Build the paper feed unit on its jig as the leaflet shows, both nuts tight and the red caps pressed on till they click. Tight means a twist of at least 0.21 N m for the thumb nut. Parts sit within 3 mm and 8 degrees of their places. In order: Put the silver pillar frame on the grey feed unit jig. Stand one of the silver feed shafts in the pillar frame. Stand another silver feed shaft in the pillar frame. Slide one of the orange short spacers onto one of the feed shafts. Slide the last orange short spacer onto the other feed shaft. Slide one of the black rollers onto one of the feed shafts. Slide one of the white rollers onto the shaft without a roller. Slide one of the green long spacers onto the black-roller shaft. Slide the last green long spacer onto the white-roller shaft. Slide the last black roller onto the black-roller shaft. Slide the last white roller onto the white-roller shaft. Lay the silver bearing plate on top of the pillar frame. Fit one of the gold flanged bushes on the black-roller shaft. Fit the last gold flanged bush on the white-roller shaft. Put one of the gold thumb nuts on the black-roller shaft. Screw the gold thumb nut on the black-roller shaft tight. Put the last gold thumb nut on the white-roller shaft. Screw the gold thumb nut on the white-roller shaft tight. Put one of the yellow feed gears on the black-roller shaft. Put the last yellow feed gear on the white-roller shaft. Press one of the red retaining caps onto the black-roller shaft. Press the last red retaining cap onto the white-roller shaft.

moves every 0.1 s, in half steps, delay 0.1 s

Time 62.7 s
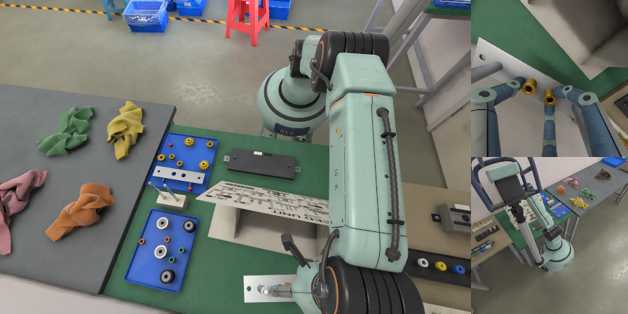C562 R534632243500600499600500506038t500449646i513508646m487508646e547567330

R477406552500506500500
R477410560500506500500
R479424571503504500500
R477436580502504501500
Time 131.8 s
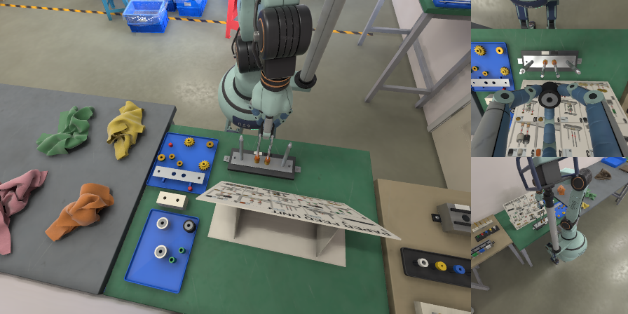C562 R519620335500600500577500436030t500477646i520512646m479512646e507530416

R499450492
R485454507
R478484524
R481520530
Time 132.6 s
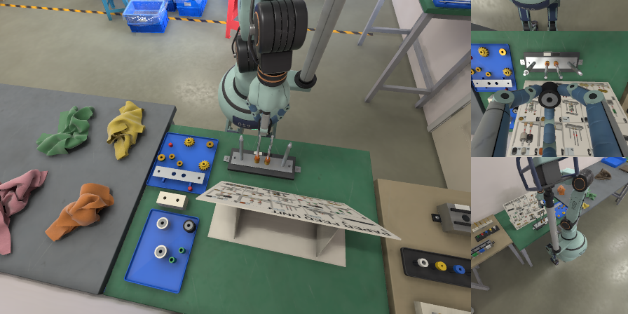C562 R518620336500600500577500436030t500477646i520512646m479512646e507530419

R506516495
R502510497
hold
hold
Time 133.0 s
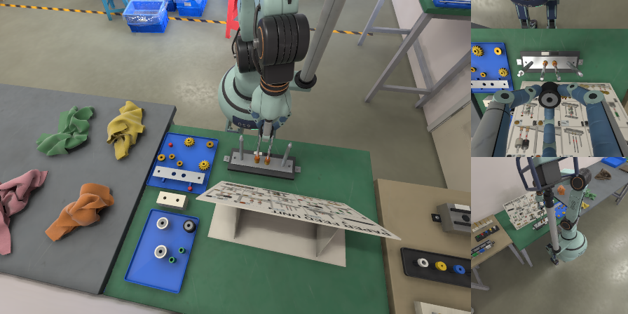C562 R519623335500600500577500436030t500477646i520512646m479512646e507530415

hold
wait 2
R511504505
R522506511
R521508512
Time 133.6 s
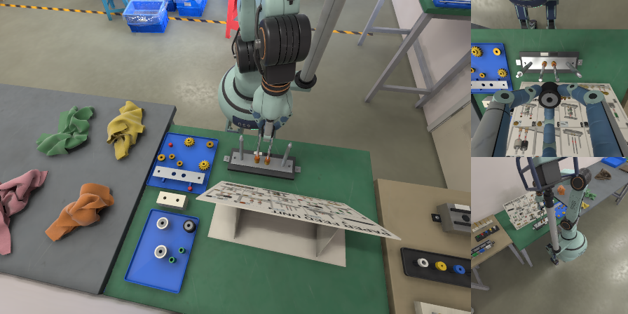C562 R521624336500600500577500436030t500477646i520512646m479512646e507530416

R516510509
R511514505
R506516502
R503516500
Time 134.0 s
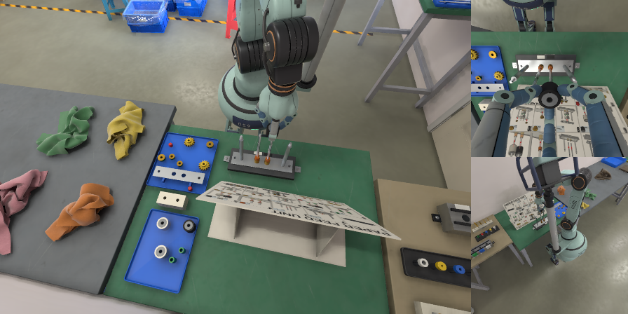C562 R524627338500600500577500436030t500477646i520512646m479512646e505530416

R501518498
R500520500
R499522502
R500532503
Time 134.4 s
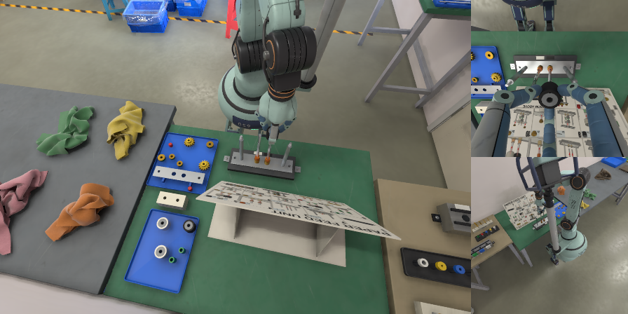C562 R524631338500600500577500436030t500477646i520512646m479512646e506530414

R502542501
R503548500
R501550498m511495496
R500552500
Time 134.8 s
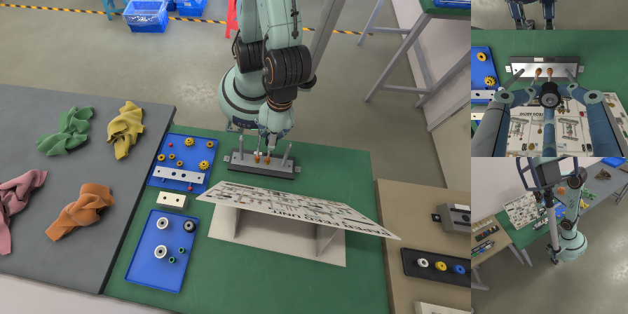C562 R524640338500600500577500436030t500477646i520512646m479512646e507530409

R500552500
R497550500
R498544499
R498534499
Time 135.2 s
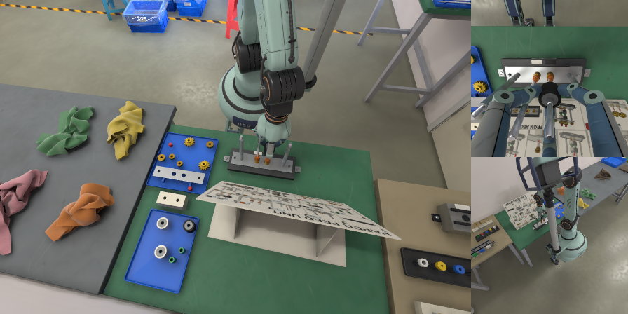C562 R524652338500600500577500436030t500478646i520512646m479512646e509531401

R501526498t500506498i492496497m508495497
R501514498t500502499i497499499m503498499
Rt500499500i501501500m499501500
Rt500497500i503501500m497502500
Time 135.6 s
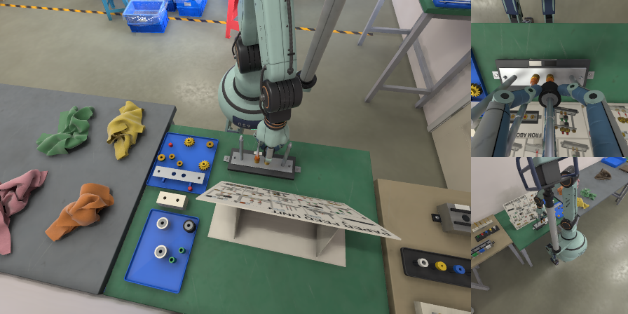C562 R524656337500600500577500436032t500477647i521512646m479512646e510531396

Rt500495500i504502500m496503500
hold
Rt500496500m498501500
hold
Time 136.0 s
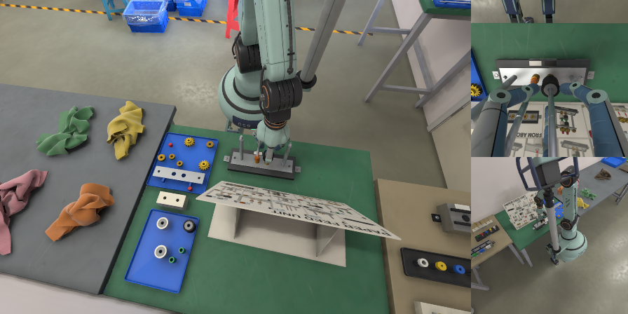C562 R524656337500600500577500436041t500472647i524514646m475515647e509531396

Ri501501500
hold
hold
R500478500
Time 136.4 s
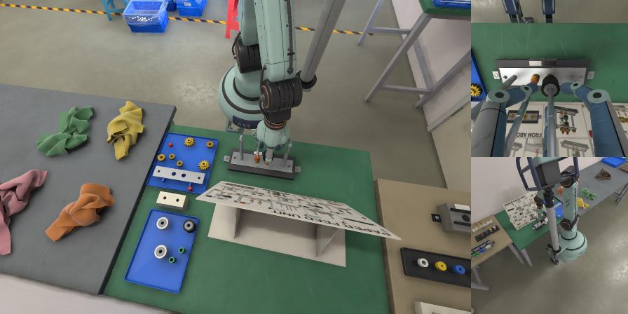C562 R524656337500600500577500436043t500470647i525515646m475515646e510531396

R502450501
R500424503
R499410502
R498414503
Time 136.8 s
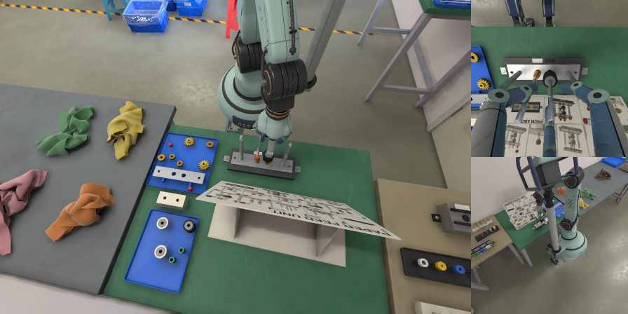C562 R524644338500600500577500436043t500470647i526515646m475515646e508530404

R494430501
R478450489
R456466479
R433474467
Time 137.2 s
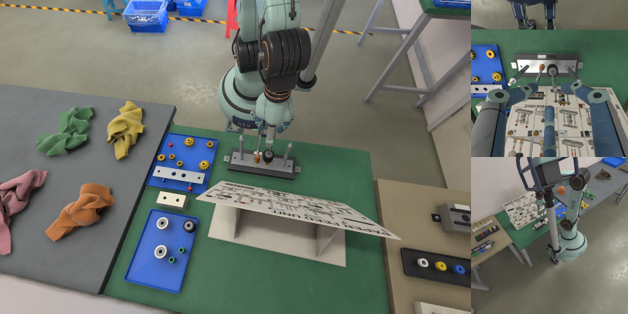C562 R521630336501600500577499436043t500470647i526515646m475515646e507530414

R415478461
R408486456
R408494454
R406506450
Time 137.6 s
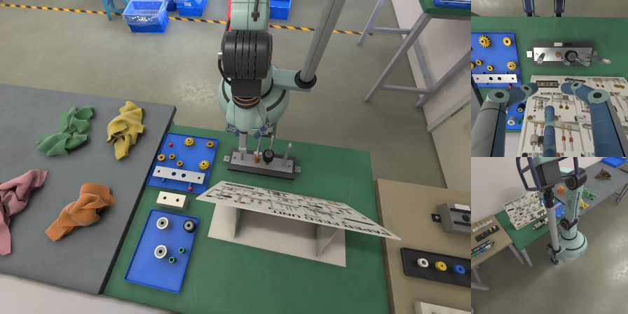C562 R502626328501600500577499436043t500470647i526515646m475515646e511530409

R402516447
R404528446
R409538445
R415550444
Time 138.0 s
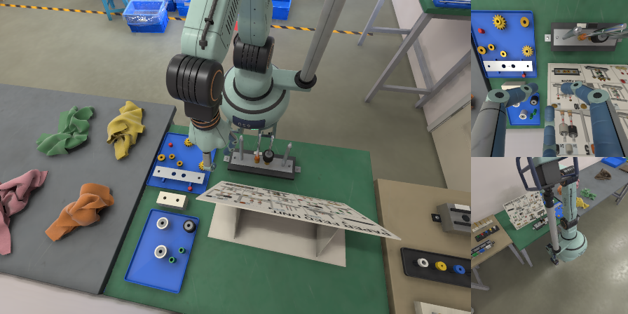C562 R482630316501600500577499436043t500470647i526515646m475515646e509532394

R419562445
R422568447
R427570448
R435566446
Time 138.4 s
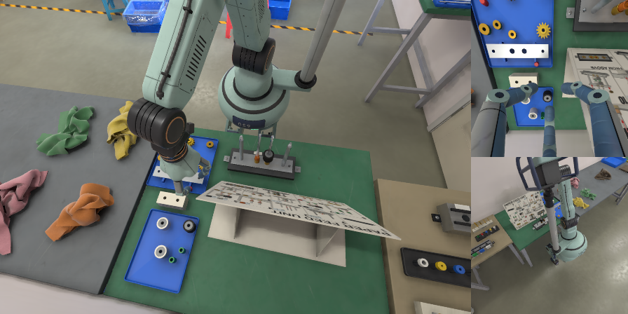C562 R464642305501600501577499436043t500470647i526515646m475515646e500539375

R440566442
R443568439
R443570439
R445566443
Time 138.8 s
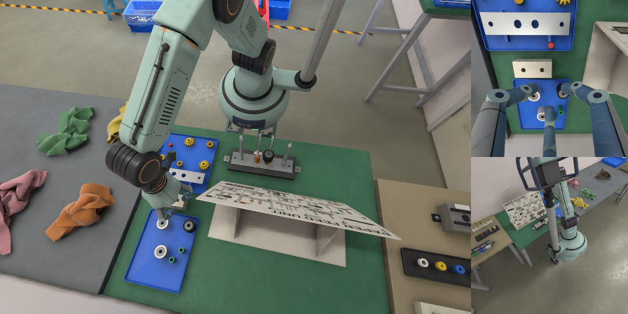C562 R451657293501600501577500436043t500470647i526515646m475515646e489550360

R448558448
R462542463
R478524479
R487512491
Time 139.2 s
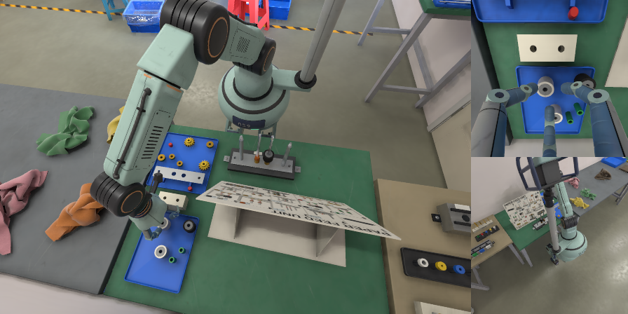C562 R441667283501600501577500436043t500470647i526515646m475515646e481563349

R492506497
R498504499
hold
hold
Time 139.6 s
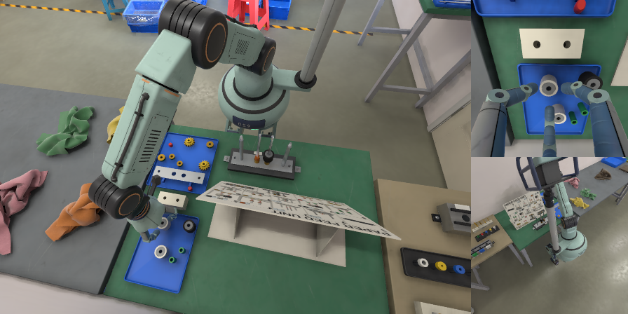C562 R440668283500600500577500436043t500470647i526515646m475515646e480565348

hold
hold
R496520502
R493538503
R496540502
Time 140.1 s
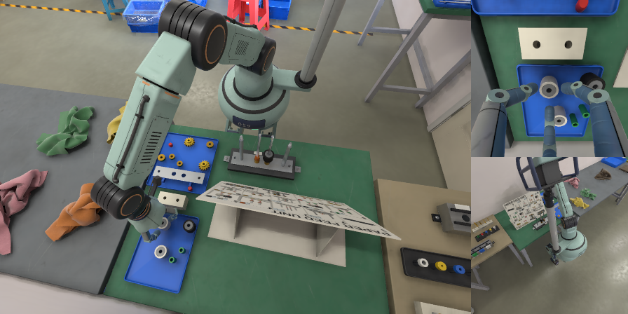C562 R439671283500600500577500436043t500470647i526515646m475515646e479566348

R500530500
R503516500
hold
R500500500
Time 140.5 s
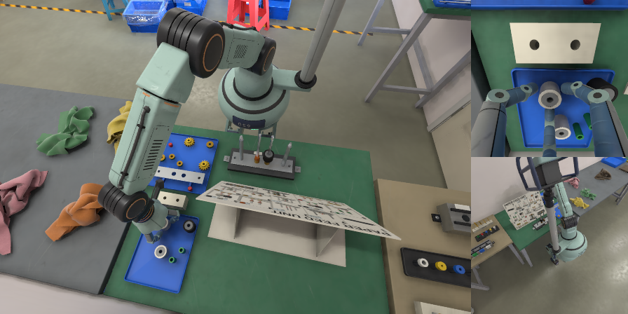C562 R439676283500600500577500436043t500470647i526515646m475515646e478569346

Rt500505500i496498500m504497500
hold
Rt500505500i496498500
Rt500505500i496498500m504498500
Rt500505500i496497500m504498500
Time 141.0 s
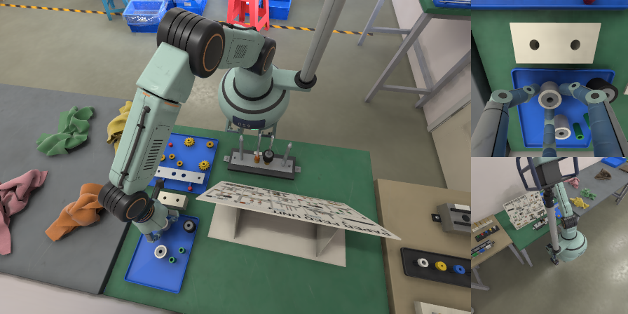C562 R439677283500600500577500436035t500475647i522513646m478513646e478569346

Rt500500499i500499500m504498500
Rt500503498i496497498m504498498
Rt500506497i492495496m508496496
Rt500510497i488493495m510494495
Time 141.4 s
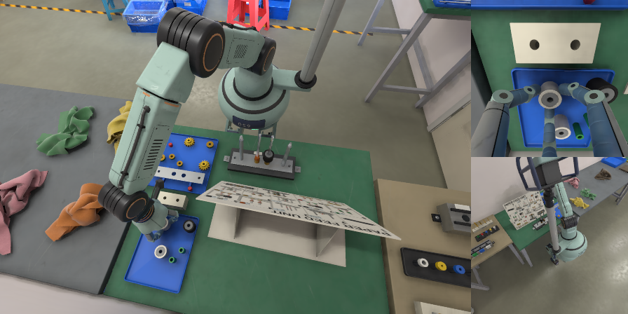C562 R439676283500600500577500436032t500476646i522512647m480512647e478569346

hold
hold
hold
R499478502
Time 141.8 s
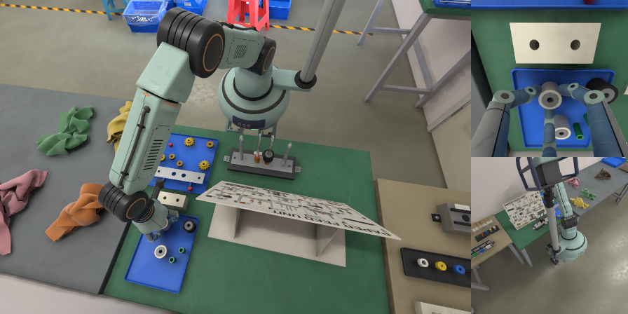C562 R439677283500600500577500436030t500477646i521512646m480511646e478569346

R498456503
R504452508
R514456515
R535452527
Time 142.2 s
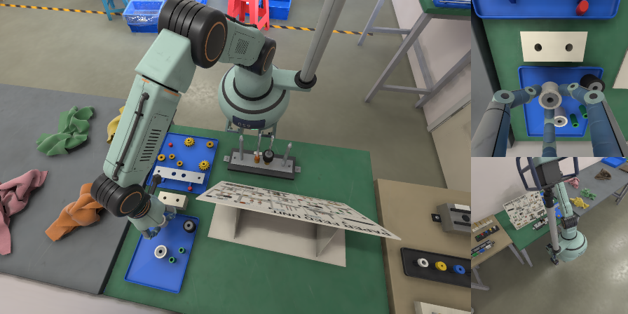C562 R440668284500600500577500436030t500477647i521512646m480511646e480565348

R552448540
R565446557
R573446567
R576448572
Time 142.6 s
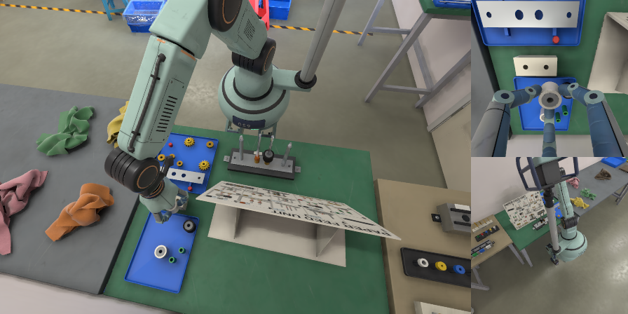C562 R451657294500600499577500436030t500477647i521512646m480511646e488553358

R578448573
R576454569
R575458566
R576458562
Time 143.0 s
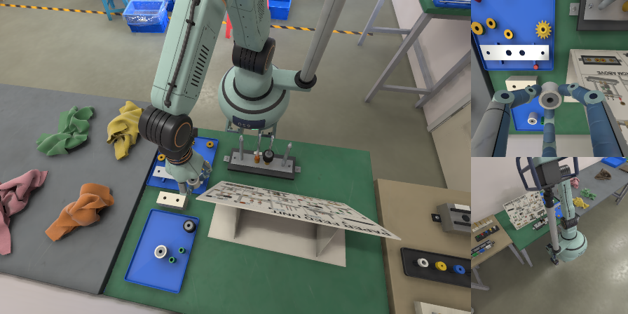C562 R468647309500600499577500436030t500477647i521512646m480511646e499539375

R581456558
R585454556
R584454555
R585452553
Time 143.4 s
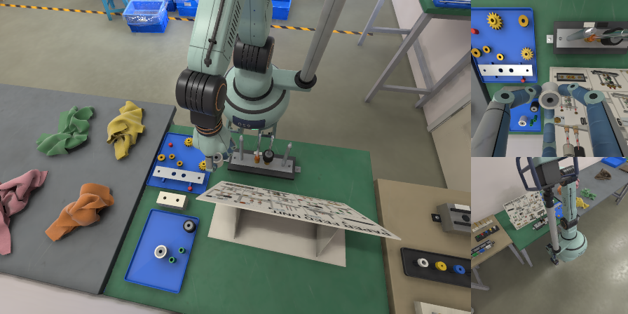C562 R484638320500600499577500436030t500477646i521512646m480511646e508532392

R582452551
R575454549
R567460543
R551472529
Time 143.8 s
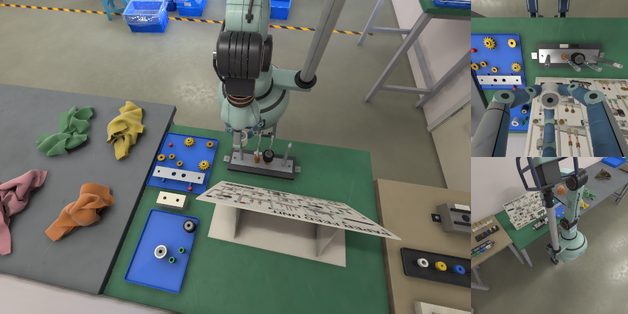C562 R503627333499600499577500436030t500477646i521512646m480511646e511530411

R531484515
R517492507
R508498503
hold
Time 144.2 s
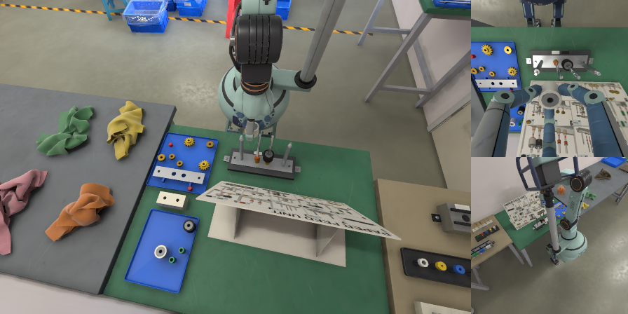C562 R509624336500600500577500436030t500477646i521512646m480511646e510530417

hold
hold
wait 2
R513502507
R522506511
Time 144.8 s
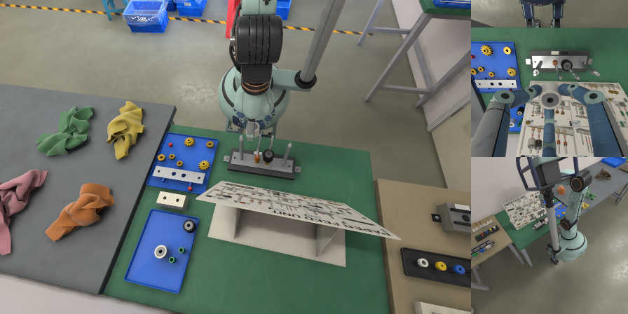C562 R509624336500600500577500436030t500477646i521512646m480511646e510530417

R523510509
R520512507m510496496
R512512504
R505512503
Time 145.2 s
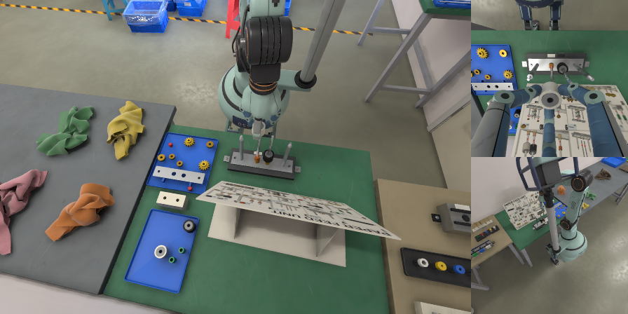C562 R514626338500600500577500436030t500478646i521512646m480511646e508530418

R502514501
R502516501
R502520501
R500524500
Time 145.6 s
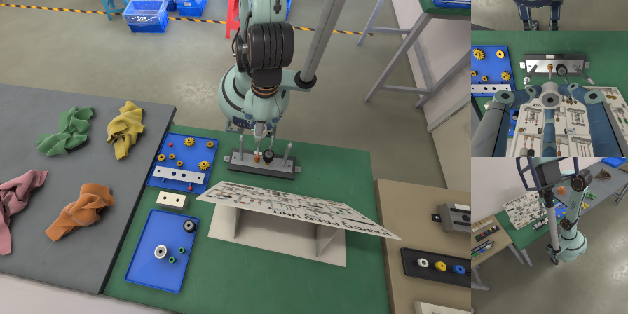C562 R515629339500600500577500436030t500478646i521512646m480512646e508530417

R500534500
R502544501
R502548501
R500550503
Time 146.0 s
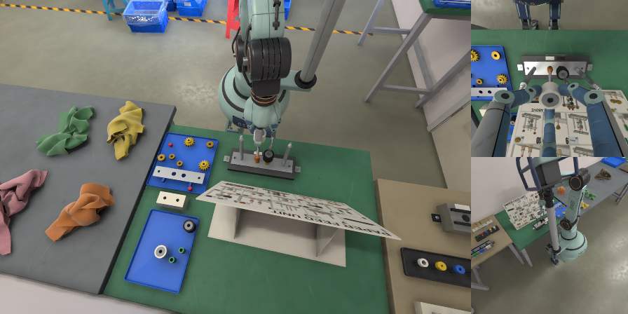C562 R515636339500600500577500436030t500478646i521512646m480512646e508530413

R499552502
R498552499
R500550500
R502542501
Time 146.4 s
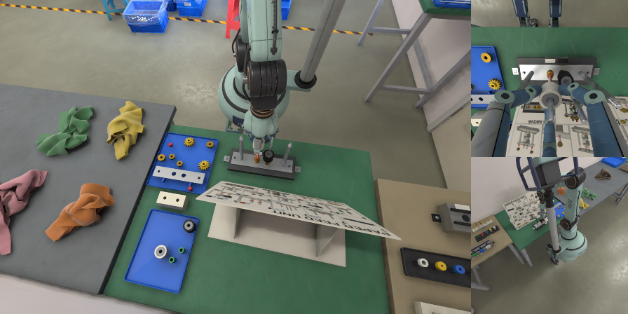C562 R515648339500600500577500436030t500478646i521512646m480512646e509530405

R502534501
R500528500t500506497i491495496m507496497
R498514499t500502499i497498499m503499499
Rt500499500i501501500m499501500
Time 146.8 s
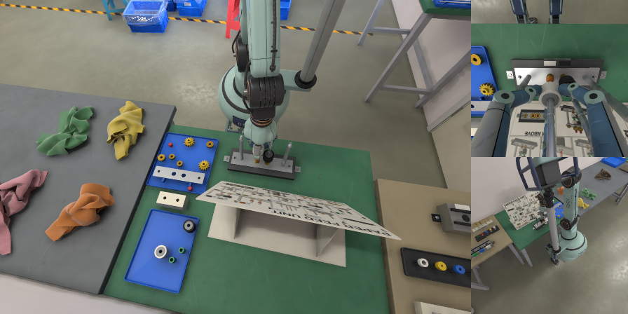C562 R515656339500600500577500436030t500478646i521512646m480512646e509531399

Rt500497500i503502500m497502500
R500500500t500495500i504502500m496502500
Rt500493500i505502500m495503500
Rt500495500i502501500
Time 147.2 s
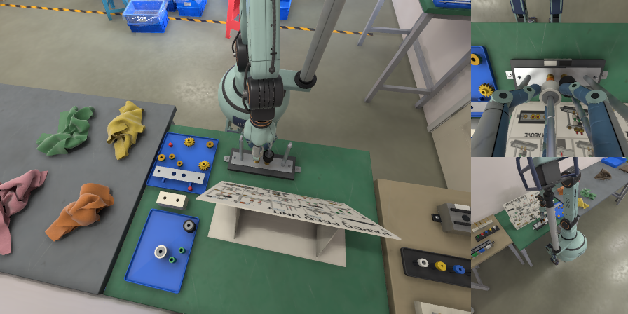C562 R515656339500600500577500436036t500475646i524514647m478513646e509531398

Rt500498500m498501500
hold
hold
R501474498
R501446498
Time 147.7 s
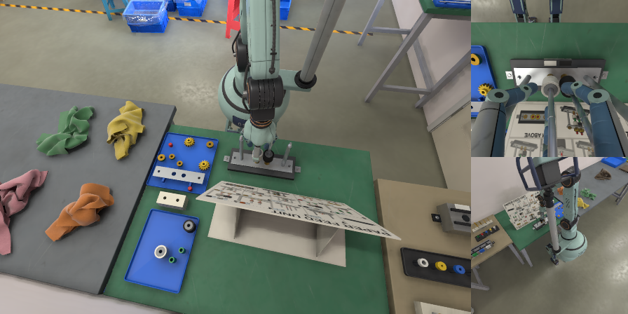C562 R515657339500600500577500436044t500470646i526515647m474515646e509531398

R498424503
R497410505
R499414502
R500428497t500506500i495497500m505497500
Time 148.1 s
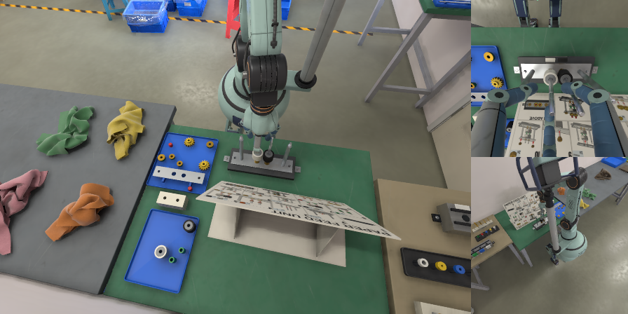C562 R515641339500600500577499436044t500470646i526515647m474515646e509530411

R483450483t500510500m509495500
R462464468502496501500t500505500m504498500
R435480453502492501500t500505500i495497500m504497500
R412494447500492500500t500501500i499499500m501499500
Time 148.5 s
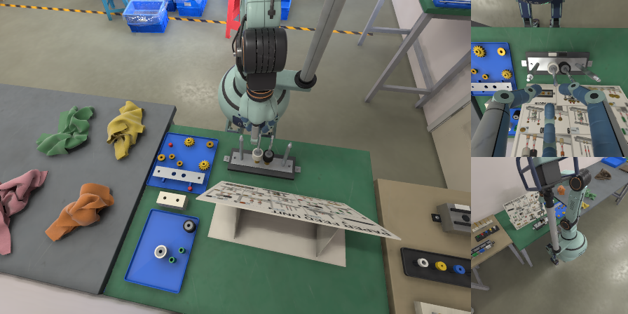C562 R511629336500600500577500437031t500478647i522513647m480512647e510530415

R401508449500490500500t500504499i495497498m505497498
R402522454499488502500t500501500i497499500m502499500
R402532454499488502500t500503499i496498499m504498499
R408540454499488502500t500505498i493496497m506496497
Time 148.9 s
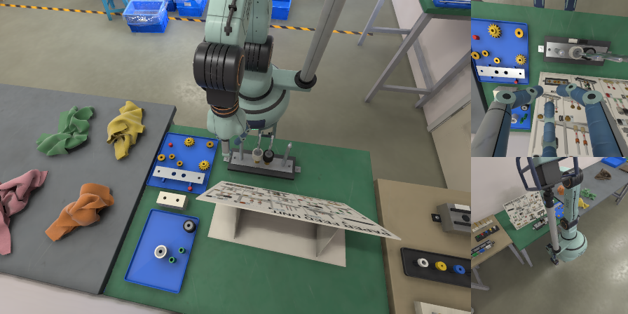C562 R491630325501600500582499443024t500480646i518510646m483510646e511530401

R416548452498488503500t500500501i500500501m499500500
R421554448498486503500t500498501i502501501m498501501
R432554441500486503500
R441554431500488503500
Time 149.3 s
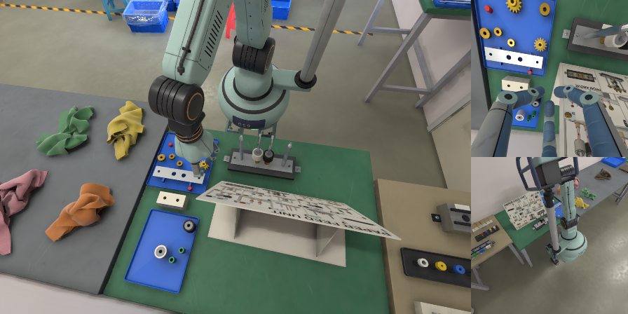C562 R472639315501600500587499451020t500481646i516509646m484509645e504535383

R454554420499488502500
R460554412497486500500
R467550405497486500500
R476546404499488502500
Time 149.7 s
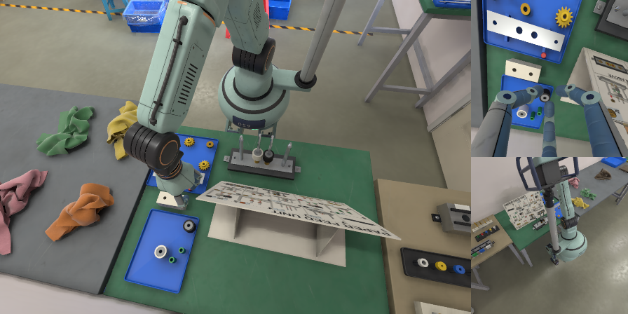C562 R461651298501600501592499460023t500480647i517510647m483509646e494546365

R482544401499488502500
R488540403496490502500
R495538408496492502500
R502536418497492500500
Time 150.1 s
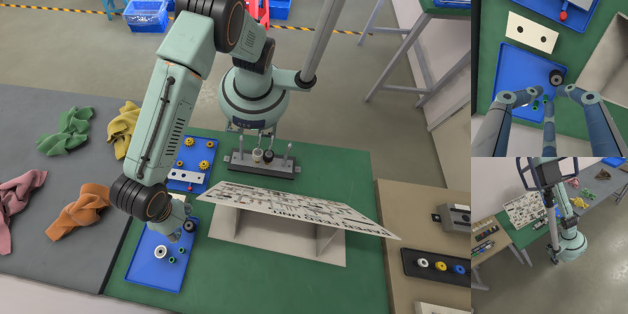C562 R456660277501600501595500468023t500480647i517510647m483509646e488561349

R508532441
R506524467
R503516485
R502510494499498502500
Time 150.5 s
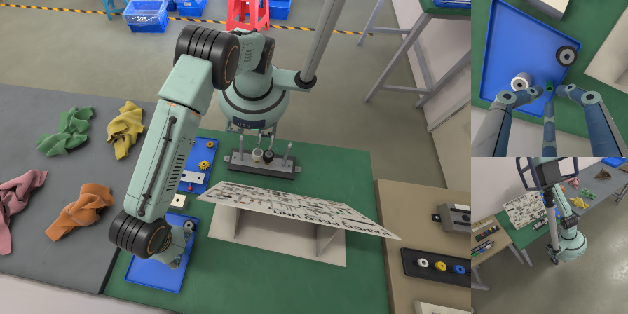C562 R456666265501600501596500471023t500480647i517510647m483509646e486573340

hold
hold
hold
hold
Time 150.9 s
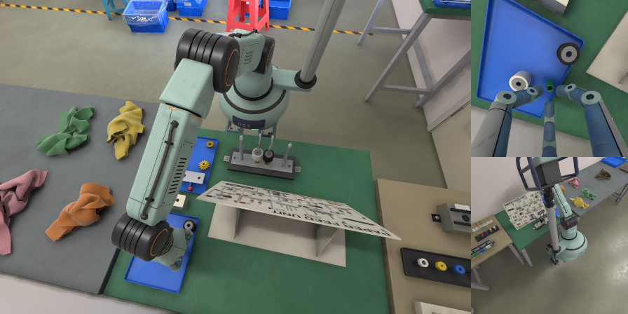C562 R456667264500600500596500472023t500480647i517510647m483509646e486574339

hold
R501522498
R501542498
R500544500
R499532502
